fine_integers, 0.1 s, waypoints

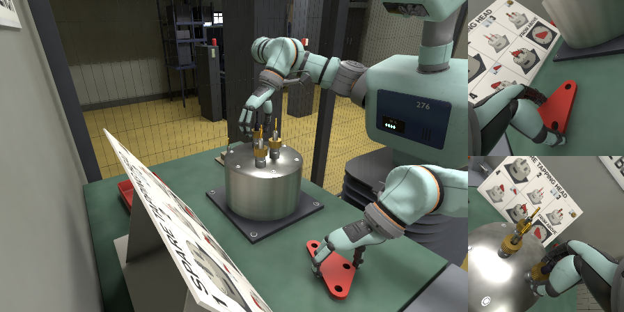R 517 -151 188, -2 1 -100, 100 9 -1, 35, tips 13 16 104, 18 64 106, 3 64 105. L 527 160 16, -1 -3 -100, -94 34 0, 64, tips 13 -3 105, 18 -79 105, 4 -79 106. Base. Camera 848 386 429, -39 -81 -44, -89 45 -3
51660,-15112,18779,-21119,-23026,71,3543,1314,1556,10431,1807,6362,10558,287,6355,10513,52662,15978,1636,17866,-25559,279,6354,1268,-275,10492,1782,-7866,10547,353,-7913,10550,0,0,0

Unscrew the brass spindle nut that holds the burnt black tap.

51791,-15044,18792,-24329,-19752,102,3537,1293,1529,10430,1806,6378,10559,286,6364,10509,52647,16047,1640,17864,-25557,316,4850,1434,-3673,9995,1753,-5643,10544,380,-6798,10543,14,-13,-8
